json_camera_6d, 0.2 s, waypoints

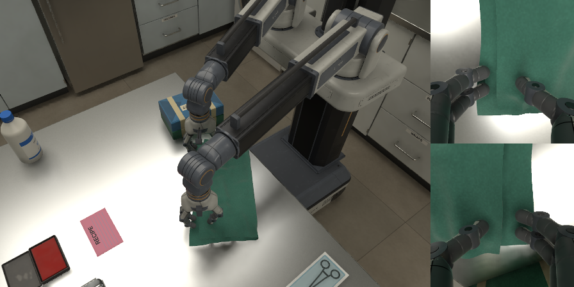R -42 14 1172, 2 64 77, -100 2 0, 30, tips 0 -24 146, 12 23 146, -12 23 147. L -39 214 1005, 2 63 77, 100 -3 0, 29, tips 0 24 146, 12 -22 147, -12 -23 147. Camera 1810, 0 -64 -77
{"right": {"position": [-0.042, 0.014, 1.172], "rotation": [0.018, 0.769, -0.639, -1.000, 0.024, 0.000], "gripper": 0.030, "thumb": [0.000, -0.024, 0.146], "index": [0.012, 0.023, 0.146], "middle": [-0.012, 0.023, 0.147]}, "left": {"position": [-0.039, 0.214, 1.005], "rotation": [-0.026, -0.774, 0.633, 0.999, -0.032, 0.003], "gripper": 0.029, "thumb": [0.000, 0.024, 0.146], "index": [0.012, -0.022, 0.147], "middle": [-0.012, -0.023, 0.147]}}

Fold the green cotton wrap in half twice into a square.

{"right": {"position": [-0.043, 0.016, 1.174], "rotation": [0.018, 0.769, -0.639, -1.000, 0.024, 0.001], "gripper": 0.030, "thumb": [0.000, -0.024, 0.146], "index": [0.012, 0.023, 0.147], "middle": [-0.012, 0.023, 0.147]}, "left": {"position": [-0.038, 0.216, 1.007], "rotation": [-0.026, -0.774, 0.633, 1.000, -0.031, 0.003], "gripper": 0.029, "thumb": [0.000, 0.024, 0.146], "index": [0.012, -0.023, 0.147], "middle": [-0.012, -0.023, 0.147]}}
